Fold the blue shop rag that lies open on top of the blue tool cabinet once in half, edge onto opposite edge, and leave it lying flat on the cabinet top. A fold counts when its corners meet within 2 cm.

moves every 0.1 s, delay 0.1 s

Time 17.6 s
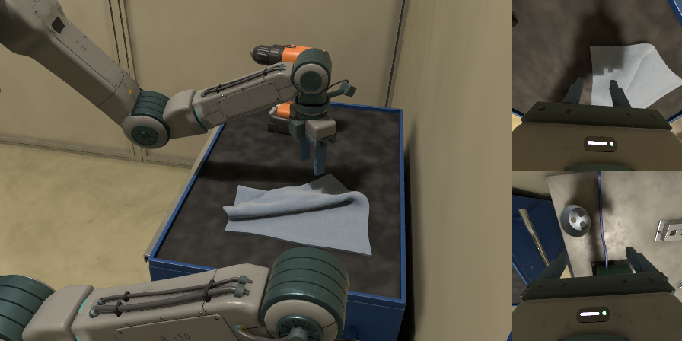C536 R515644326500600500478500402110e433623344 L536658474505600502544500410050e449635486

L525521517499493502500
L515519511
L506513505
hold
L500501500
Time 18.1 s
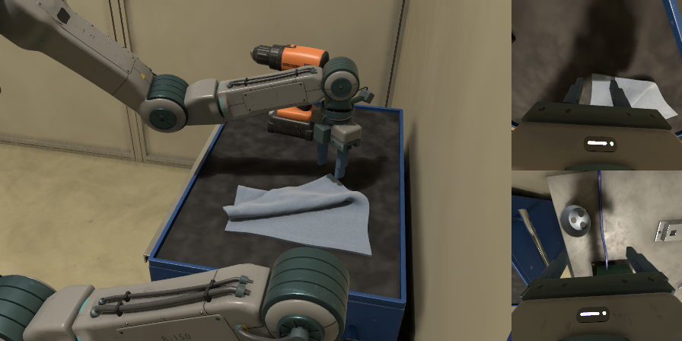C536 R515644326500600500478500402110e433623344 L546666481499600500553500415050e457627488

L499499500500500500500
hold
hold
L498504499500500500482
L498510499
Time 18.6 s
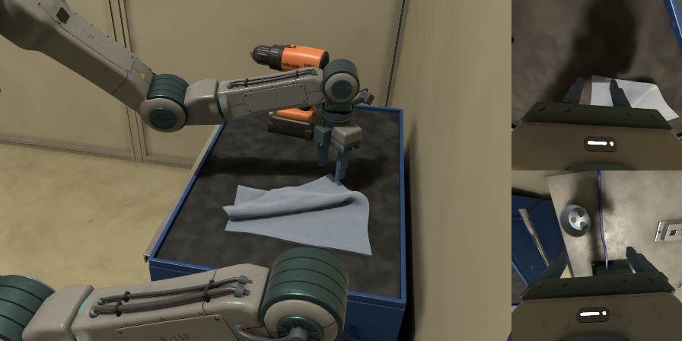C536 R515644326500600500478500402110e433623344 L546667481500600500553500415050e457627488

L498513499
L498512499
L499508500
hold
hold
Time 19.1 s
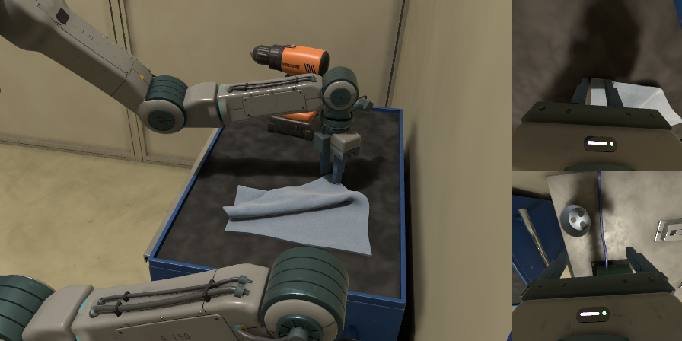C536 R515643326500600500478500402110e433623344 L546671481500600500553500415032e456628488

hold
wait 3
L498501500500500500468
hold
hold
hold
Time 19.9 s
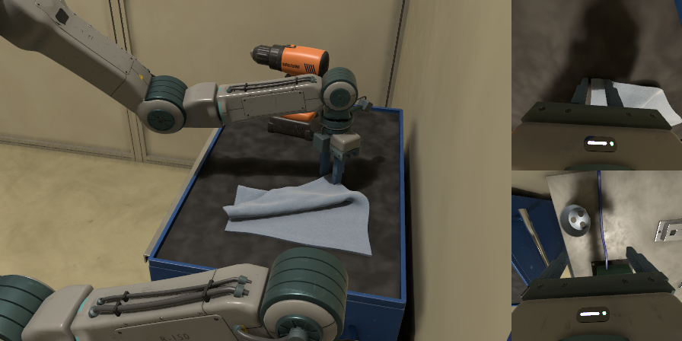C536 R515643326500600500478500402110e433623344 L546671481500600500553500415030e456628488

hold
hold
hold
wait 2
L499495499
L500487496
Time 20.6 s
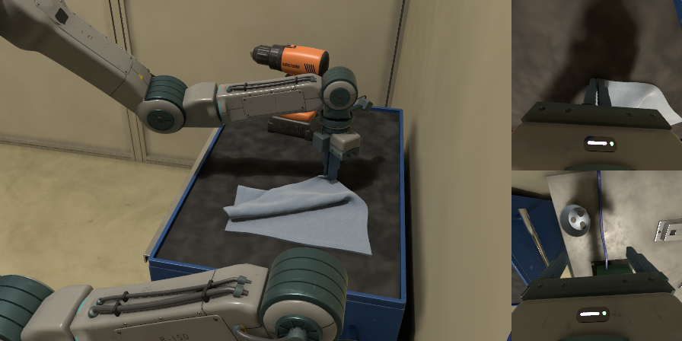C536 R515643326500600500478500402110e433623344 L546670481500600500553500415003e456628488

L501475489500504500500
L502465482500509500500
L503459473500515500500
L503460466500519500500
L504466460500522500500
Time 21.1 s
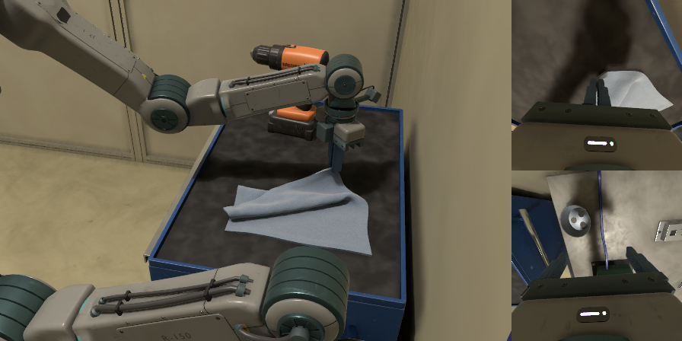C536 R515643326500600500478500402110e433623344 L547661475500600500545500411003e458626485

L505472457500523500500
L506479457500524500500
L506484456500524500500
L506490455500524500500
L507494454500524500500
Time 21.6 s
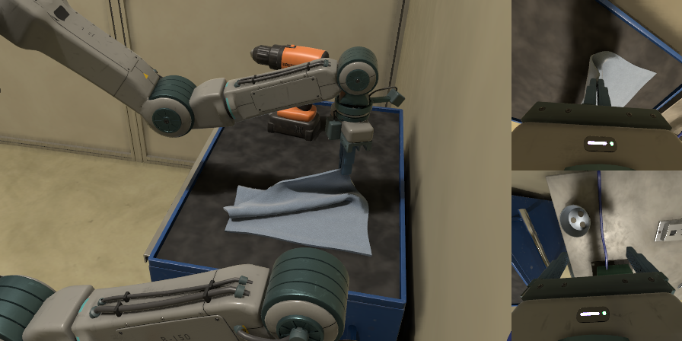C536 R515644326500600500478500402110e433623344 L550651456500600500512500401003e463620471

L508499452500524499500
L509504451500523499500
L509510452500520499500
L508513457500517500500
L506513466500511500500
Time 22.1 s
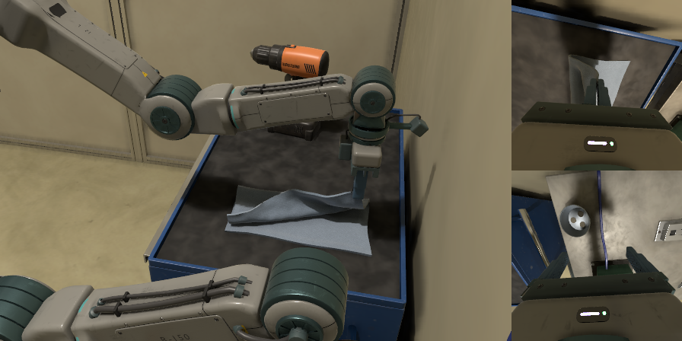C536 R515644326500600500478500402110e433623344 L553653440500600500484500401003e465614461

L504511475
L502506486500503499500
hold
hold
hold
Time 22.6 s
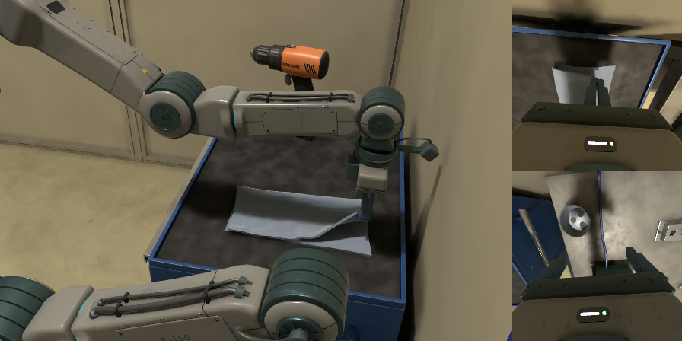C536 R515644326500600500478500402110e433623344 L555657431500600500476500403003e467609455

hold
L498500495
L498502489
L499506483
L499511480
L501516481
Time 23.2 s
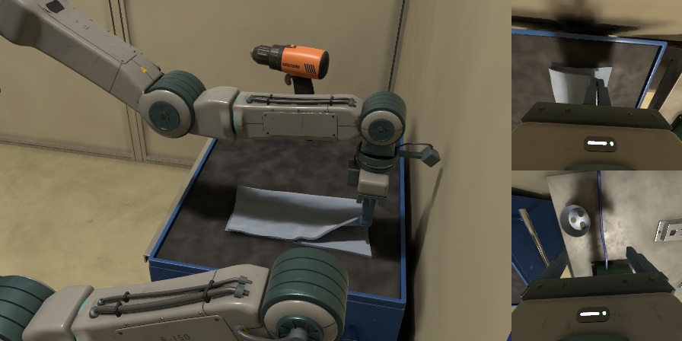C536 R515644326500600500478500402110e433623344 L555658428500600500477500403003e467608453

L501520485
L502518489
L501514493
L500508496
hold
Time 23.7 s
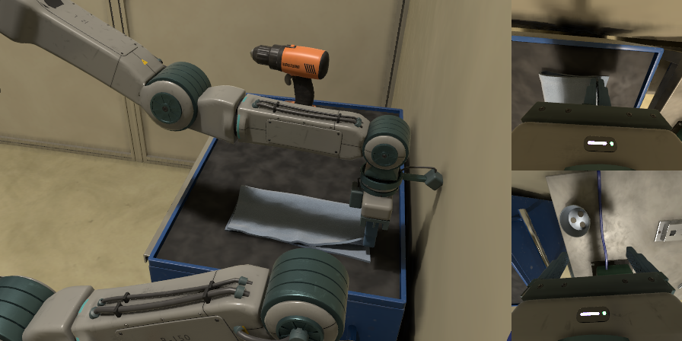C536 R515644326500600500478500402110e433623344 L556666422500600500477500403003e469603450

hold
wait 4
L497497501
L496497501
hold
hold
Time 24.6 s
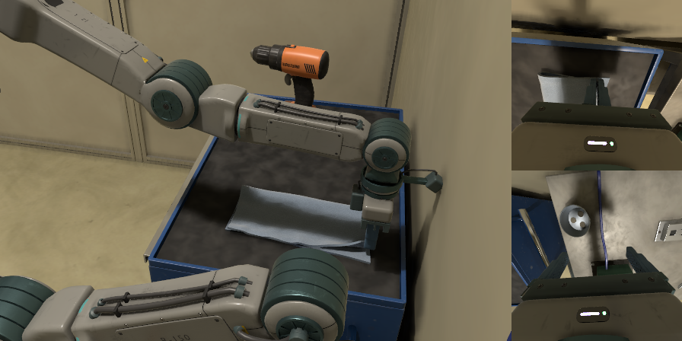C536 R515644326500600500478500402110e433623344 L557666422500600500477500403003e470602449

hold
hold
L497498501500500500527
hold
hold
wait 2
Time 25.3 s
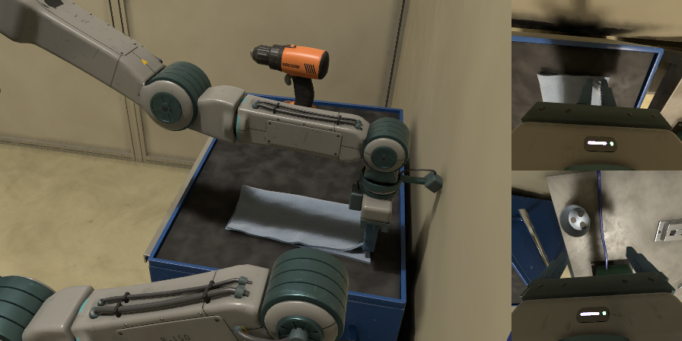C536 R515644326500600500478500402110e433623344 L556666422500600500477500403026e469602449

hold
L498499500
L496501496
L495503492
L492504486
L491502482
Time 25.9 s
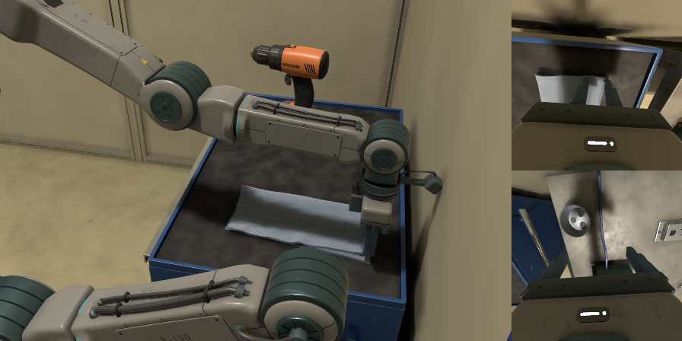C536 R515644326500600500478500402110e433623344 L556667421500600500477500403030e469602449

L491496481
L493488482
L497475487
L502463493
L507455501
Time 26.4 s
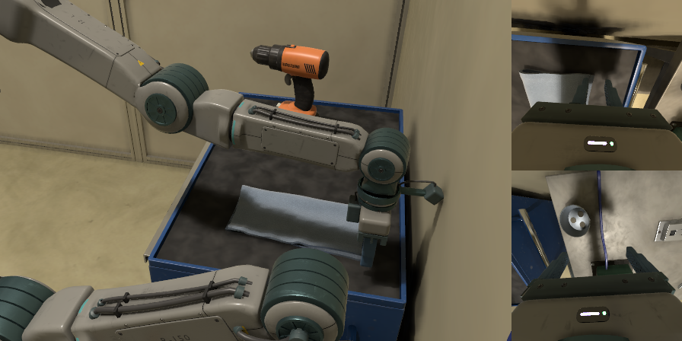C536 R515644326500600500478500402110e433623344 L554665414500600500477500403030e468601445

L511454505
L511462508
L509471507
L504482505
hold
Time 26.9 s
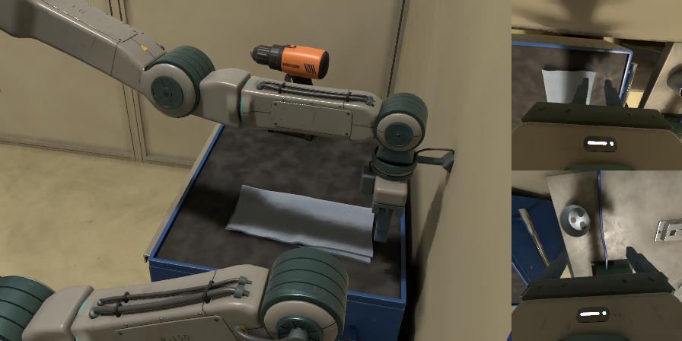C536 R515644326500600500478500402110e433623344 L559649415500600500477500403030e473591445

hold
hold
hold
hold
hold
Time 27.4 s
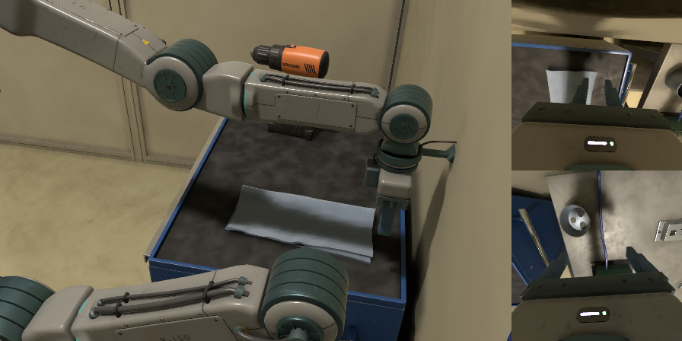C536 R515644326500600500478500402110e433623344 L559648415500600500477500403030e473590445

hold
hold
hold
hold
hold
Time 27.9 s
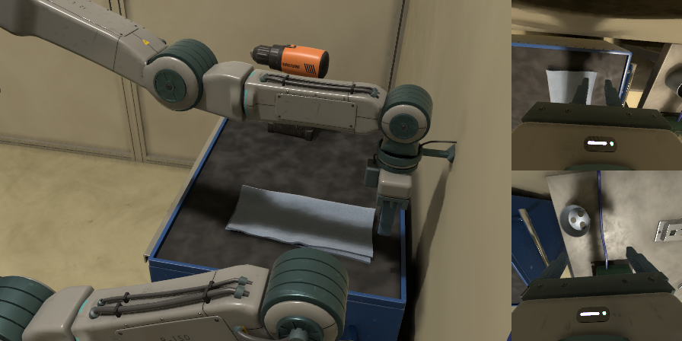C536 R515644326500600500478500402110e433623344 L559648415500600500477500403030e473590445

done
